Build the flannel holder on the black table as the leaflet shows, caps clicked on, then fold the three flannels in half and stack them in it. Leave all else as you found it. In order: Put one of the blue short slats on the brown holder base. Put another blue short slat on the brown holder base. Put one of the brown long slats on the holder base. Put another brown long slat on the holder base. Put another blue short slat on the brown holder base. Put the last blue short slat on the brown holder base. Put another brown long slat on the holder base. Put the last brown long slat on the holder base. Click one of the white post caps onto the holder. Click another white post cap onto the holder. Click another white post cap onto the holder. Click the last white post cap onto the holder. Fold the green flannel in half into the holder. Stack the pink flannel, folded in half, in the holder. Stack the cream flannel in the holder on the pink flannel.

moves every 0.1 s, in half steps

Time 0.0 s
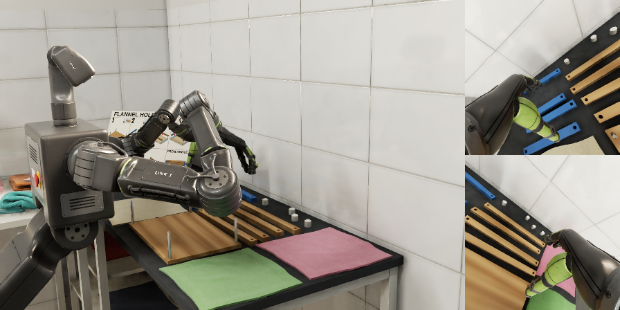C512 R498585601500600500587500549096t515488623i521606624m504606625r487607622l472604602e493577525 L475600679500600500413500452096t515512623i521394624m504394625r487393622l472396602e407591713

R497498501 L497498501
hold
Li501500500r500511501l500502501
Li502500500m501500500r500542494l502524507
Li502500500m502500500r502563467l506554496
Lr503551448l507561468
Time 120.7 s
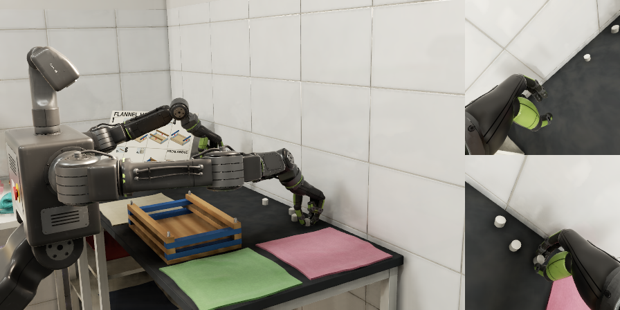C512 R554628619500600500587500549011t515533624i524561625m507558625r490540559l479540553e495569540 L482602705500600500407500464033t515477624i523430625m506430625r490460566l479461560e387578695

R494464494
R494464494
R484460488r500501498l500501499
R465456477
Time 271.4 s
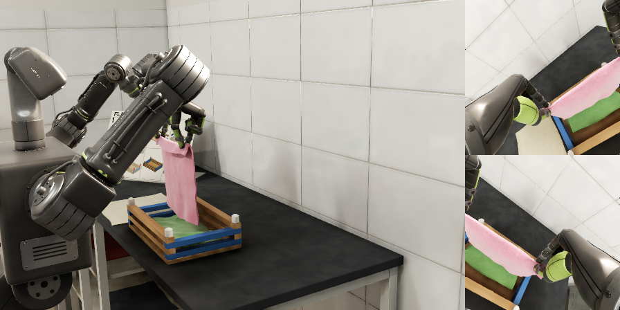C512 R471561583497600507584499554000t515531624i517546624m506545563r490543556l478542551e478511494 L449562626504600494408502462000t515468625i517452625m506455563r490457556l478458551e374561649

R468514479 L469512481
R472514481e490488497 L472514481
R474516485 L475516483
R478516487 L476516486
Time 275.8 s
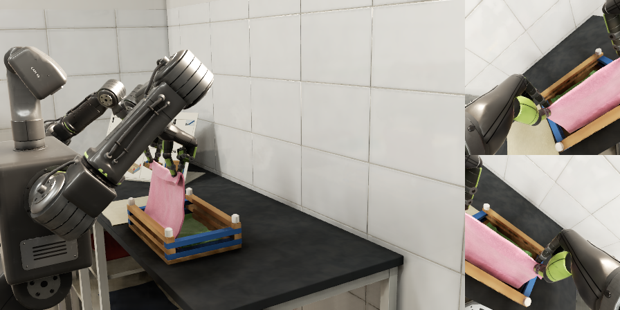C512 R467579581497600506584499554000t515531624i517546624m506545563r490543556l478542551e480514495 L445579623504600494407501462000t515468625i517452625m506455563r490457556l478458551e361567649

R516512508 L516512508
R519516507 L518516509
R521522508 L521522508
R523524509e505510510 L524524507
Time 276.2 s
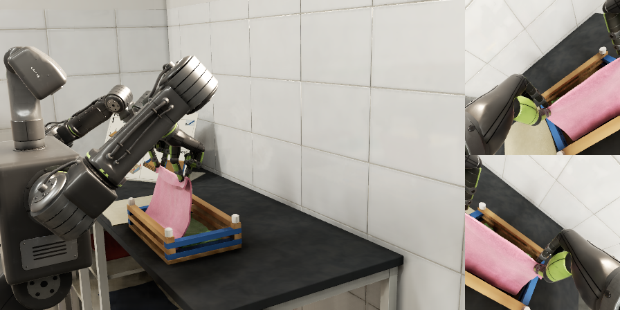C512 R471583583497600506584499554000t515531624i517546624m506545563r490543556l478542551e482516497 L449584625504600494407501462000t515468625i517452625m506455563r490457556l478458551e363569649

R523524509 L523524509
R523522509 L520524510
R523524509 L520524510
R521524508 L523522509
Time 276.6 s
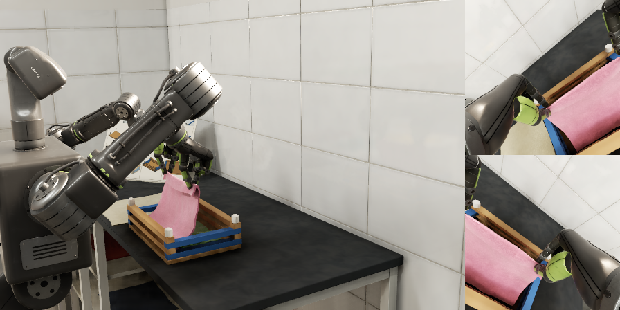C512 R476589586497600506584499554000t515531624i517546624m506545563r490543556l478542551e483519499 L454589628504600494407501462000t515468625i517452625m506455563r490457556l478458551e365571649

R521522508 L523522509
R522524511 L521522508
R522524511 L520524510
R521524508 L523522509
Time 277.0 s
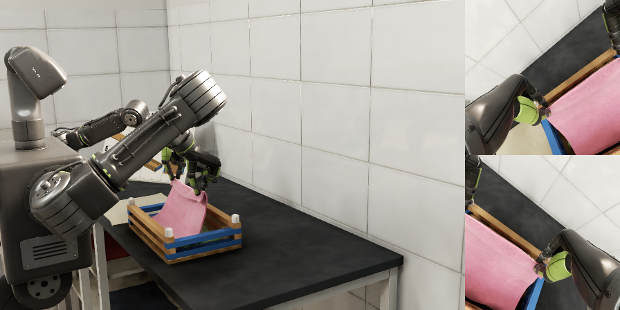C512 R481594589497600506584499554000t515531624i517546624m506545563r490543556l478542551e485523502 L459595631504600494407501462000t515468625i517452625m506455563r490457556l478458551e367573649

R523522509 L523522509
R523524509 L523524509
R521522508 L520522510
R511512504 L511512504
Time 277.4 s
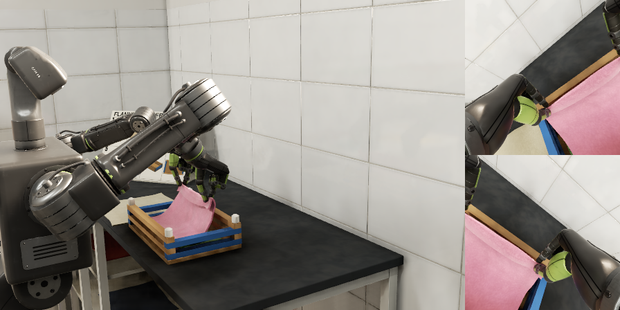C512 R486600591497600506584499554000t515531624i517546624m506545563r490543556l478542551e487527503 L464600633504600494407501462000t515468625i517452625m506455563r490457556l478458551e370576649

hold
L499496497
hold
hold
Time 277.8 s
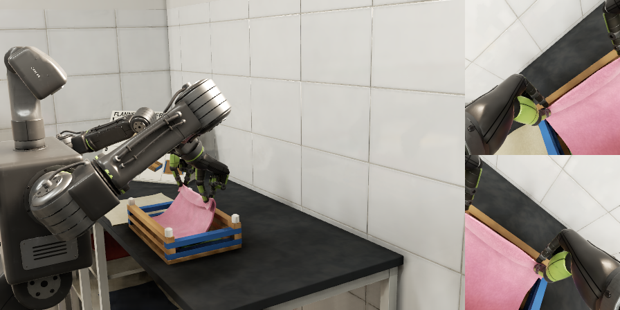C512 R486600591497600506584499554000t515531624i517546624m506545563r490543556l478542551e487528504 L464600633504600494407501462000t515468625i517452625m506455563r490457556l478458551e370576649

R501498498
R506496501 L504496500
R514494504 L513492506
R519492507 L520490510
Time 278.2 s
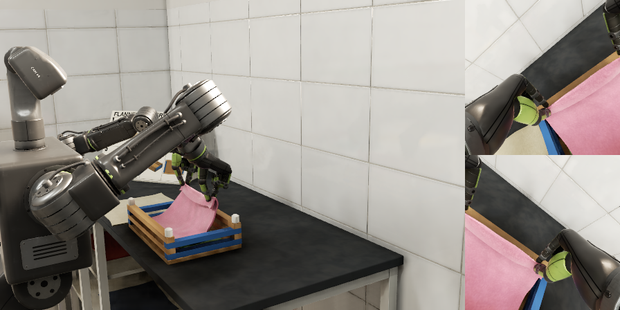C512 R488599592497600506584499554000t515531624i517546624m506545563r490543556l478542551e488528504 L466599634504600494407501462000t515468625i517452625m506455563r490457556l478458551e371576649

R523490509 L523490509
R522490511 L523490509
R522490511 L522490511
R520490510 L520490510
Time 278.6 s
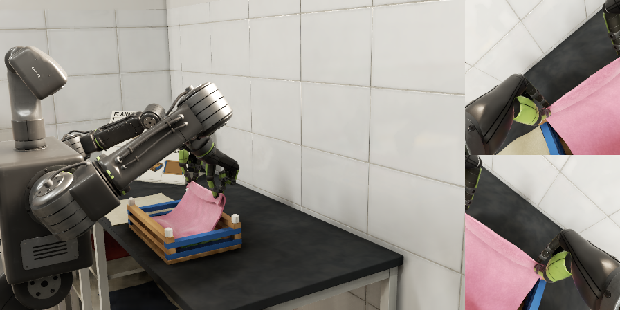C512 R493598595497600506584499554000t515531624i517546624m506545563r490543556l478542551e488530505 L471598637504600494407501462000t515468625i517452625m506455563r490457556l478458551e376576649

R521490508 L521490508
R517492506 L517492506
R508494502
hold
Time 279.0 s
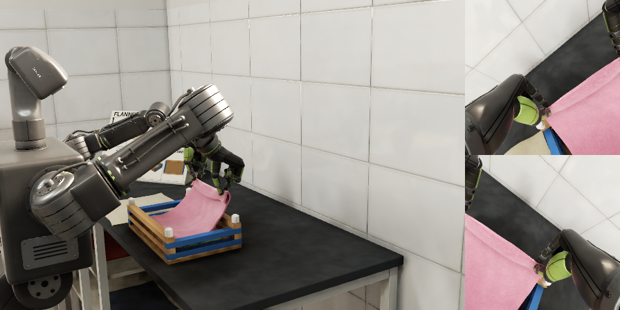C512 R496597597497600506584499554000t515531624i517546624m506545563r490543556l478542551e488530505 L474597639504600494407501462000t515468625i517452625m506455563r490457556l478458551e379576649

hold
hold
hold
hold
R505496499 L504494500
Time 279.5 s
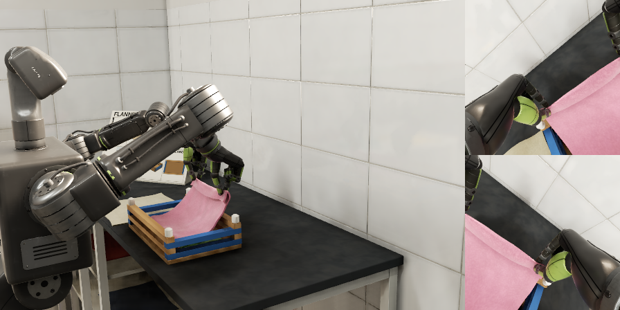C512 R496596597497600506584499554000t515531624i517546624m506545563r490543556l478542551e488530505 L474597639504600494407501462000t515468625i517452625m506455563r490457556l478458551e379576649

R510496503 L510492503
R511494504 L512492503
R508496502 L511494502e507494500
R498498496 L498498496
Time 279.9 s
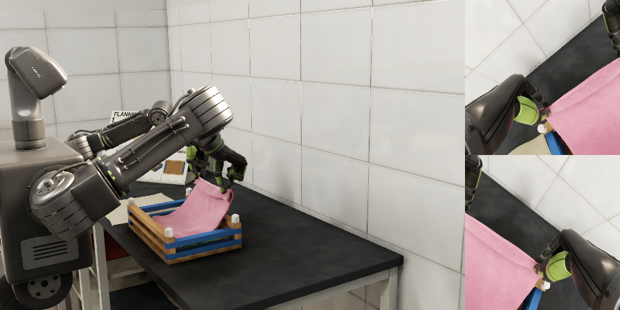C512 R498596598497600506584499554000t515531624i517546624m506545563r490543556l478542551e488531506 L476596640504600494407501462000t515468625i517452625m506455563r490457556l478458551e382575649

R486500489 L483500490
R479500485 L476502486
R476502486 L476502486
R478506487 L478506487
